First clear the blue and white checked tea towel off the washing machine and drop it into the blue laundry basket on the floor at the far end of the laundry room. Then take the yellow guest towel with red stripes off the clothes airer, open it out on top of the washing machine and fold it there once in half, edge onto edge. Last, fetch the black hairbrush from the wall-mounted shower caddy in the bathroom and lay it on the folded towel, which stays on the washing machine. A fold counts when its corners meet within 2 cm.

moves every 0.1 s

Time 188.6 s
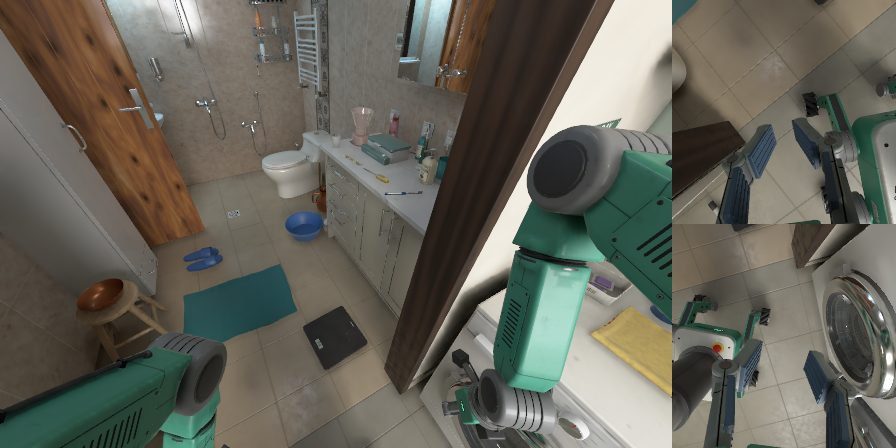C540 R567665287500599517600500499044e579535309 L429731268500593537600500499020e441606288 E500539

B511519582
B511519579
B511518575
B510516571
B509515565
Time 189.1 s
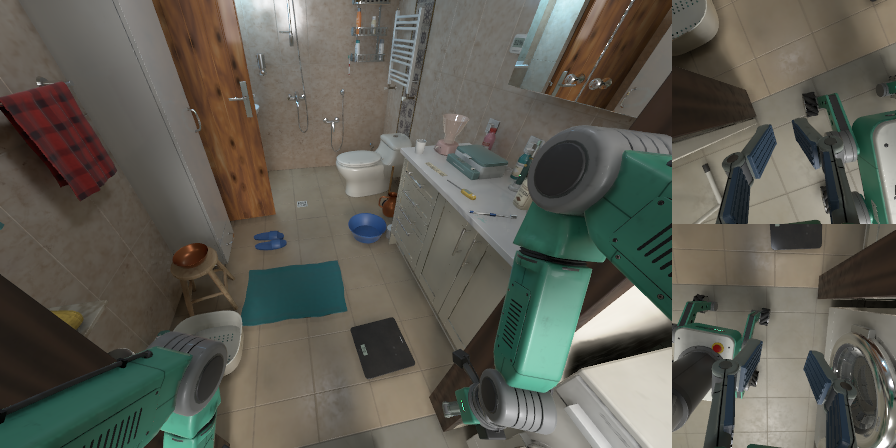C540 R567665287501599517600500499044e580535309 L430731268501593537600500499020e442606287 E500539

B508513557
B507511550
B506509541
B505507531
B503505522
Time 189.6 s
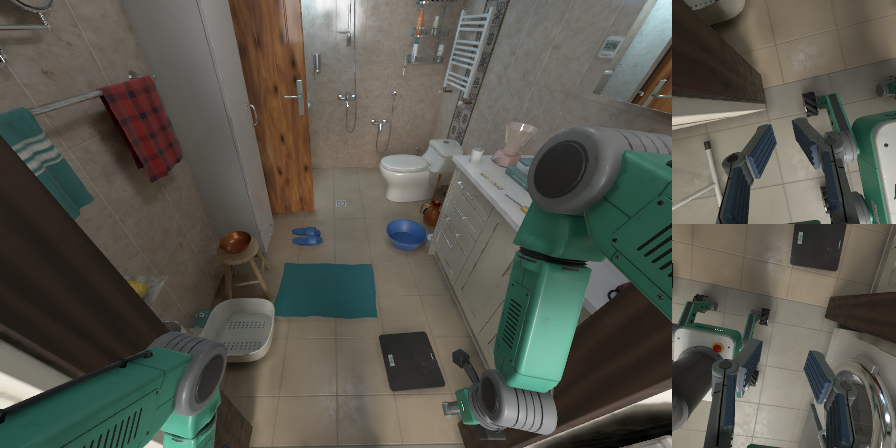C540 R568665287501599517600499499044e578535311 L430731268501593537600499499020e441606287 E500539

B502503512
hold
hold
hold
hold
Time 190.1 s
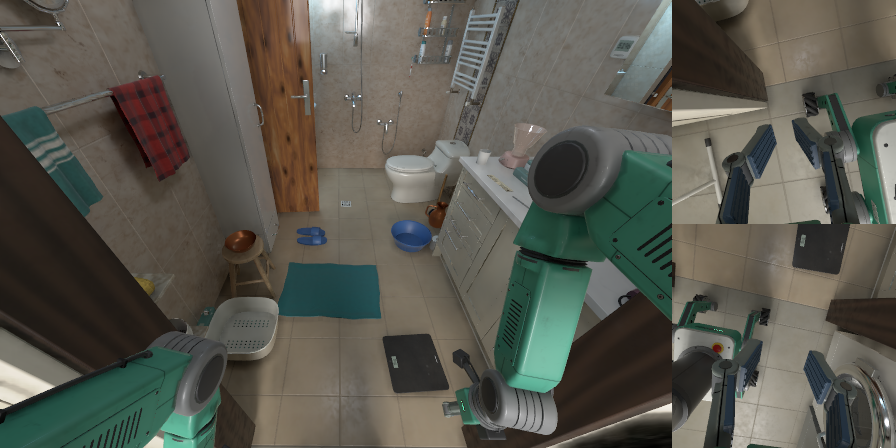C540 R567665287501598517600500499044e576535312 L429731268501593537600500499020e439606287 E500539

hold
hold
B501500500
B504500500
B508500500
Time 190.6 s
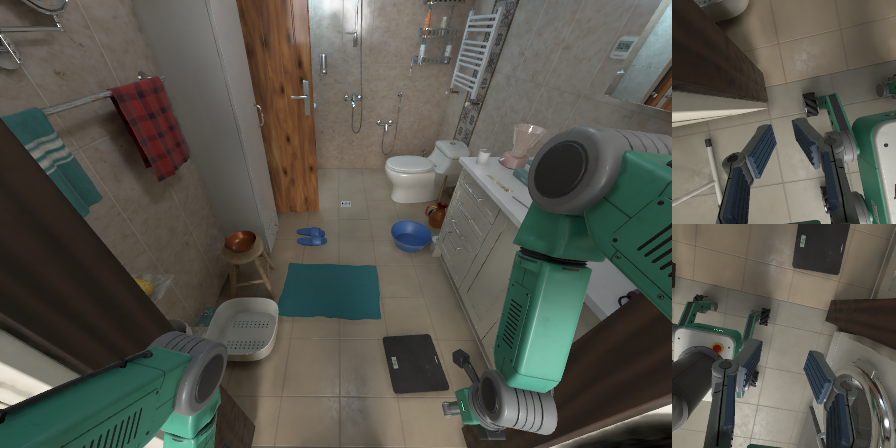C540 R567665288500598517600500499044e576535312 L429731268501593537600500499020e439606287 E500539

B513500500
B518500500
B522500500
B526501500
B531501500
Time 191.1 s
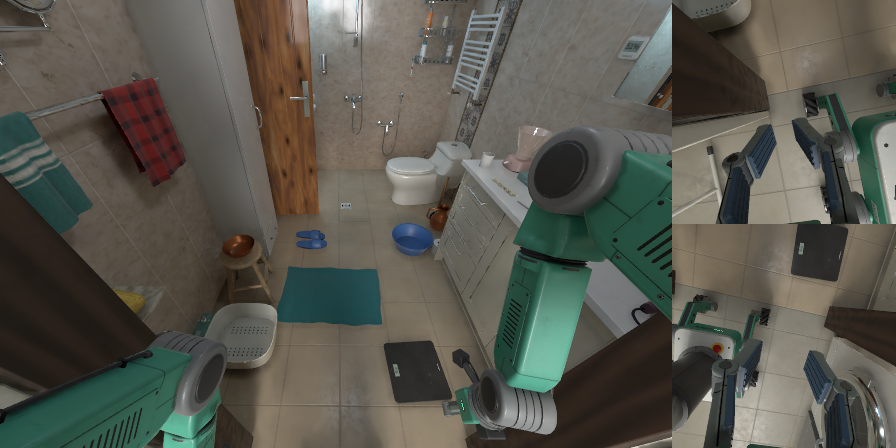C540 R567665288500598517600500499044e576535311 L429731268500593537600500499020e439606285 E500539

B535501500
B539500500
B543500500
B547501500
B550501500
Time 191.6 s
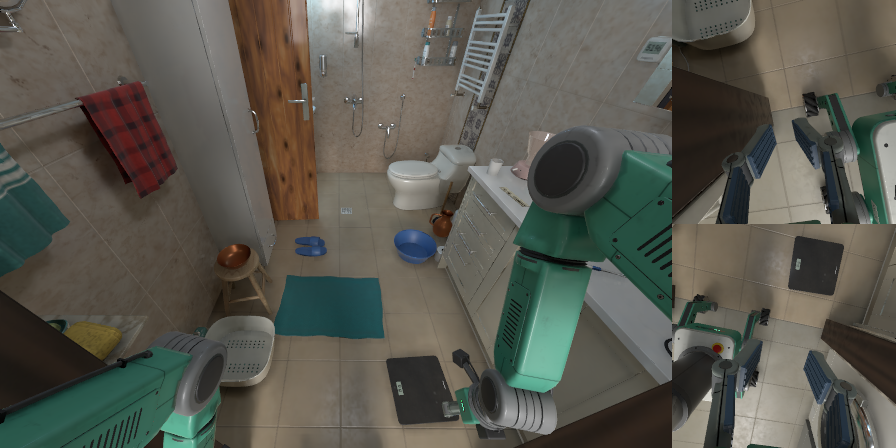C540 R567665288500598517600500499044e576535312 L429731268500593537600500499020e439606287 E500539

B553501500
B557501500
B560501500
B563501501
B566501501
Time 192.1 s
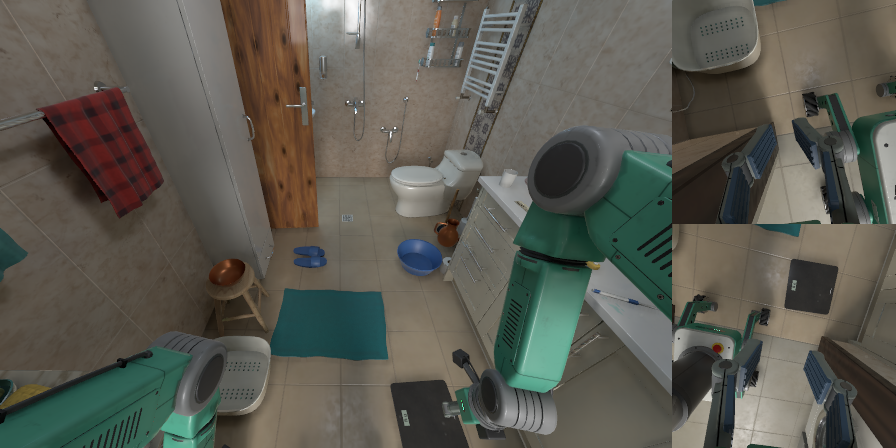C540 R567665288500598517600500499044e576535309 L429731268501593537600500499020e439606283 E500539

B567501500
B570501500
B572501500
B573501500
B574502500
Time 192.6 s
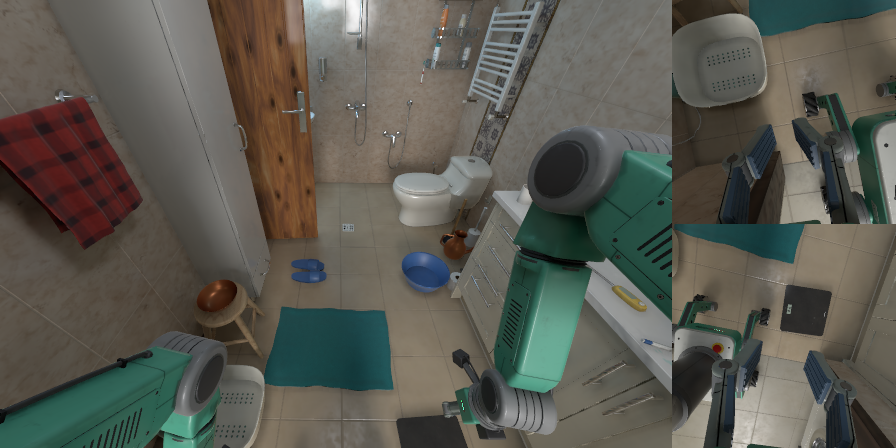C540 R567665287500598517600500499044e576535308 L429731268501593537600500499020e439606283 E500539

B575502500
B576501500
B576501500
B577501500
B577501500
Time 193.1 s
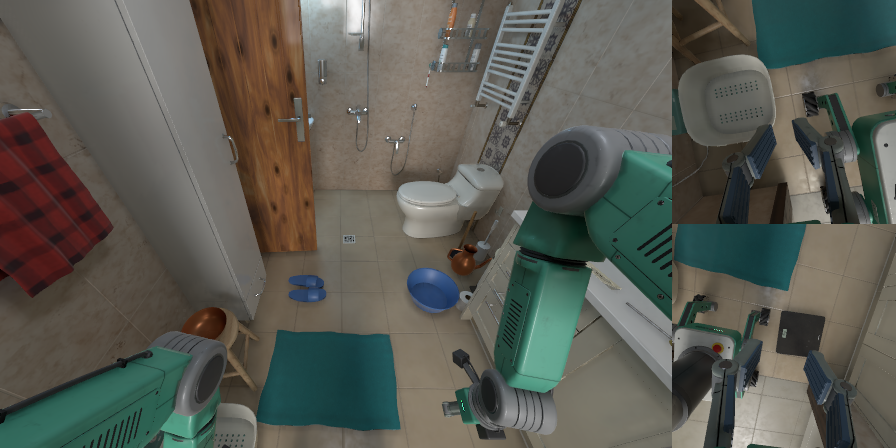C540 R567665288501598517600500499044e576535308 L429731268501593537600500499020e439606283 E500539

B577501500
B576502500
B575502500
B575501500
B573501500
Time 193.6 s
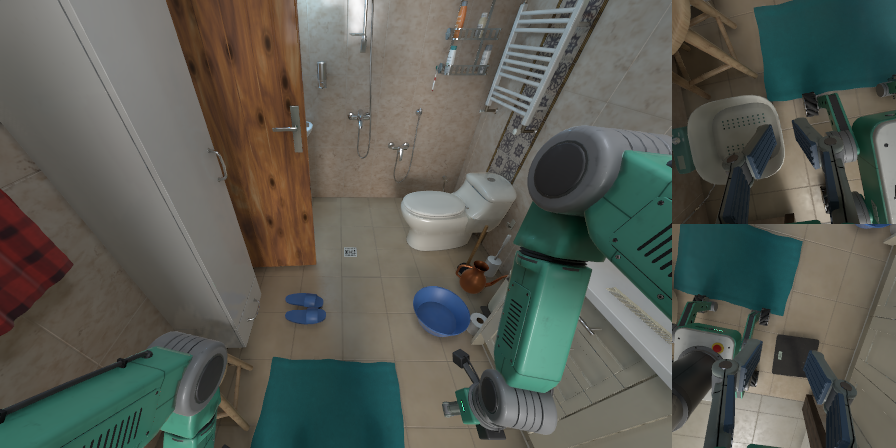C540 R567665287501598517600500499044e576535308 L429731268501593537600500499020e439606283 E500539

B572501500
B569501500
B568501501
B565501501
B563501500
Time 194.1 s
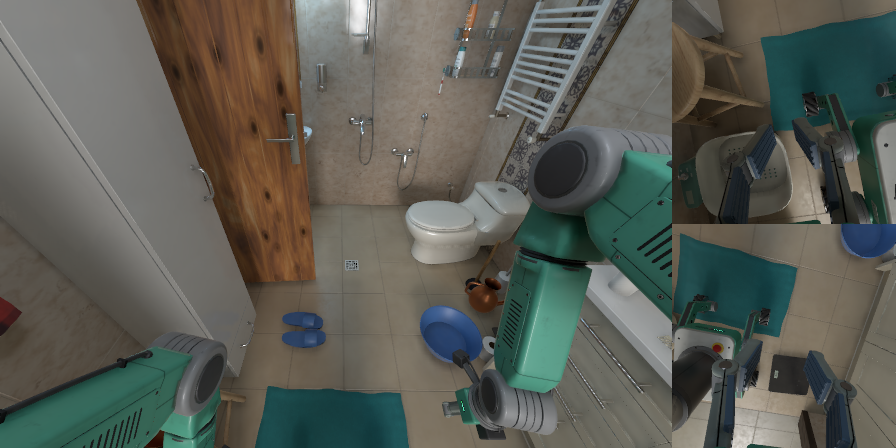C540 R567665287500598517600500499044e576535312 L429731268501593537600500499020e439606286 E500539

B560501500
B557501500
B554501500
B550501500
B546501500
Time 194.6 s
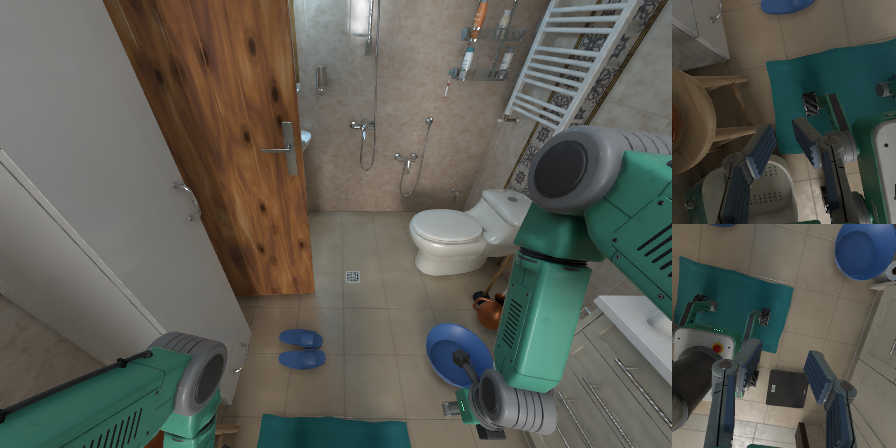C540 R567665287500599517600500499044e576535309 L429731268501593537600500499020e439606284 E500539

B543501500
B539501500
B535500500
B531500500
B527500500
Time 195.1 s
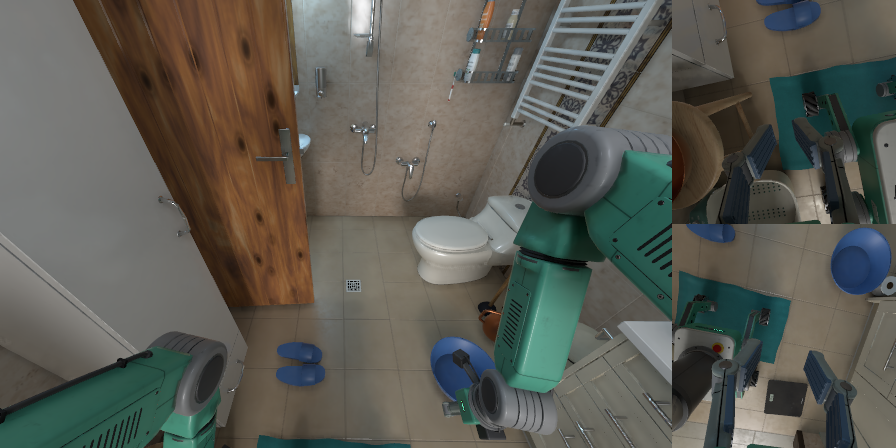C540 R567665287501599517600500499044e576535312 L429731268501593537600500499020e439606286 E500539

B522501500
B518501500
B514500500
B509500500
hold
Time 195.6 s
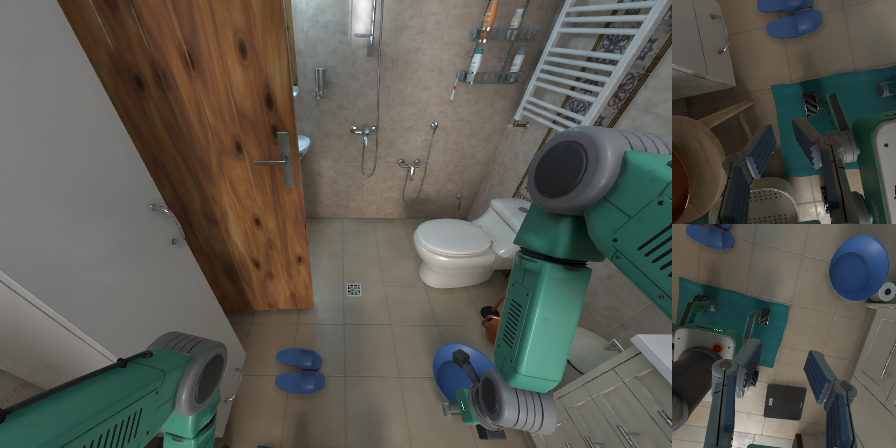C540 R567665287500599517600500499044e576535311 L429731268501593537600500499020e439606286 E500539

hold
hold
hold
hold
B501499500
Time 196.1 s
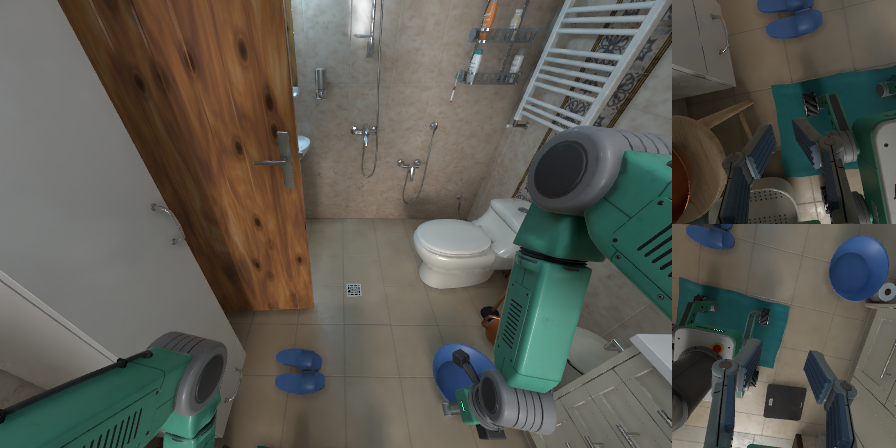C540 R567665287501598517600500499044e576535312 L429731268501593537600500499020e439606287 E500539

B506496500
B514491500
B522484500
B530478501
B538473501
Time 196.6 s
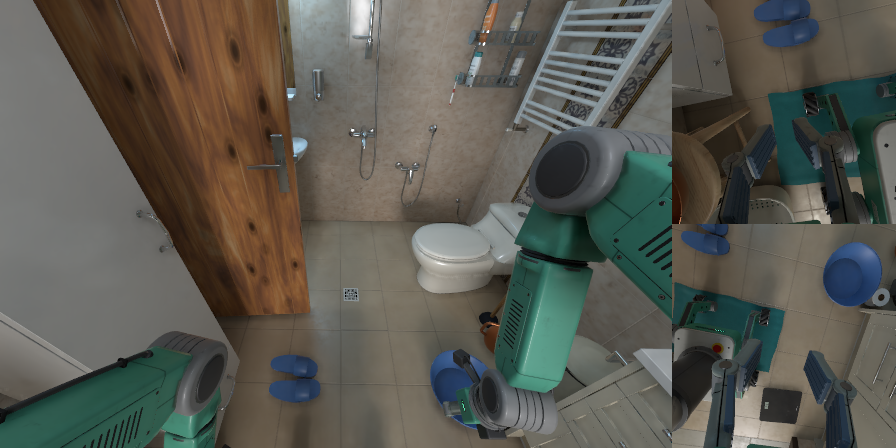C540 R569665288501598518600499499044e579535313 L431731269501593537600499499020e442606287 E500539

B544468500
B549465500
B553463501
B556461501
B557460501
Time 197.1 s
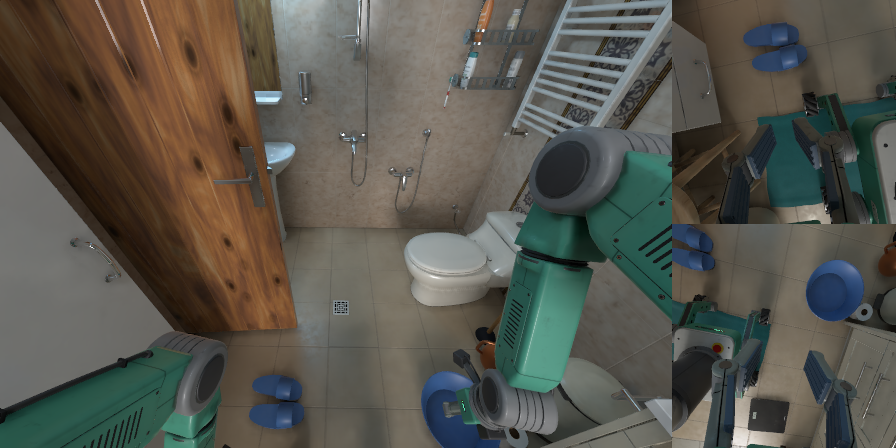C540 R568665288501598517600500499044e575535309 L430731268501593537600500499020e438606284 E500539

B556461501
B554462501
B551464500
B547467500
B541471501
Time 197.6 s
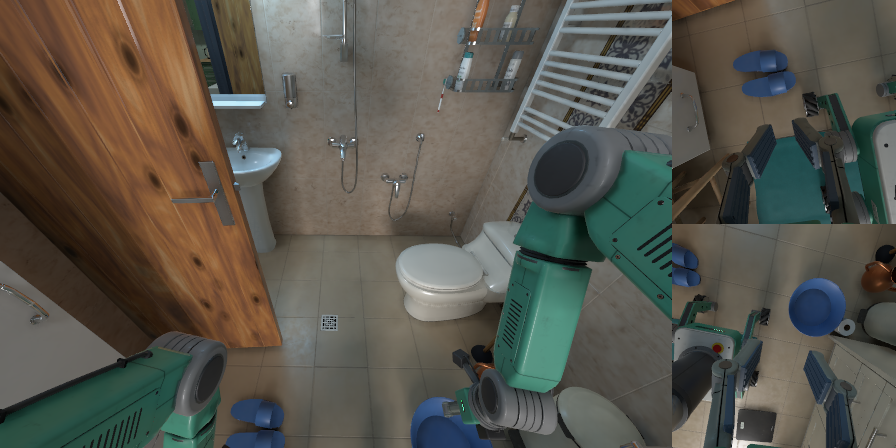C540 R567665287500599517600500499044e575535312 L429731268500593537600500499020e438606286 E500539

B534476501
B526481500
B518487500
B509494500
B504499500
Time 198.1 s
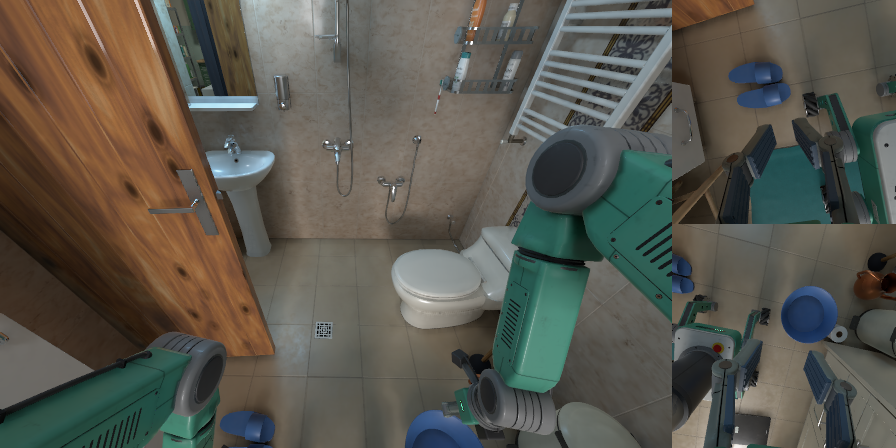C540 R566665287500599517600500499044e574535311 L428731267500593537600500499020e437606286 E500539

B505500500
B510500500
B515500500
B520499500
B526499500
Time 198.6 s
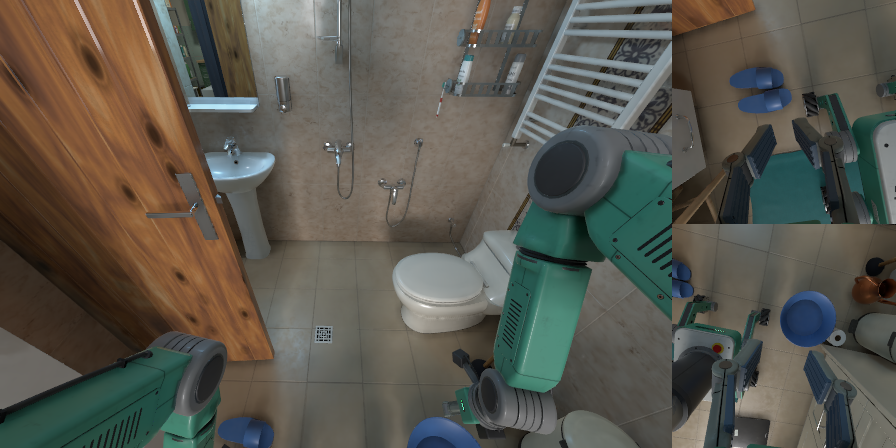C540 R567665288501598517600500499044e577535311 L430731268501593537600500499020e439606286 E500539

B532499500
B536500500
B541500500
B545500500
B550500501
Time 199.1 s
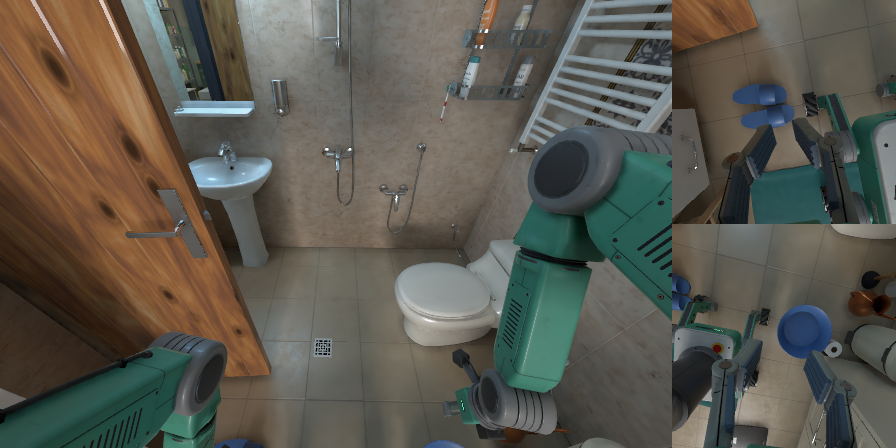C540 R567665288500598517600500499044e576535310 L429731268501593537600500499020e439606284 E500539

B553500501
B557499500
B561499500
B564499500
B566499500
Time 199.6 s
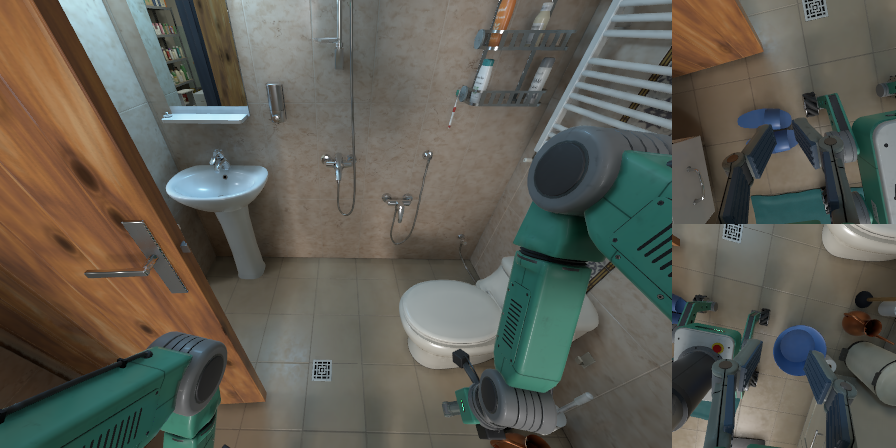C540 R567665288501598517600500499044e576535309 L429731268501593537600500499020e439606283 E500539

B569499500
B571500501
B573500501
B573499500
B575499500
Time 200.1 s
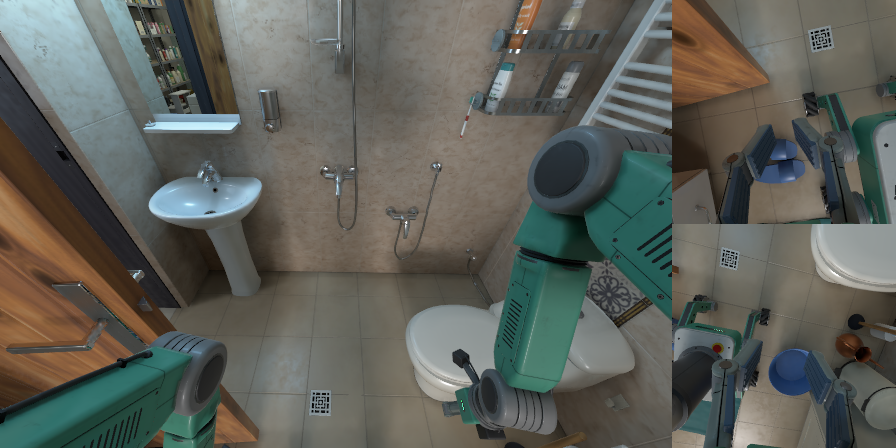C540 R567665287501598517600500499044e576535308 L429731268501593537600500499020e439606283 E500539

B576499500
B577499500
B576499501
B576499501
B575499500
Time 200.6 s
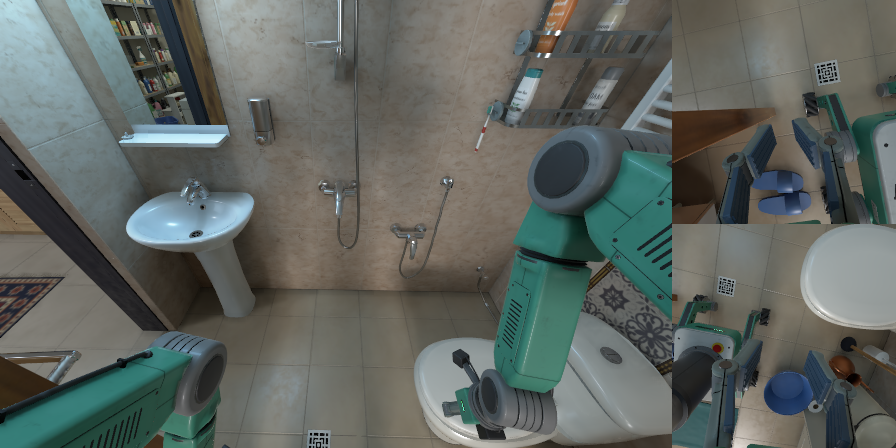C540 R567665287501598517600500499044e576535308 L429731268501593537600500499020e439606283 E500539

B573499500
B572500500
B570500500
B568499501
B565499501
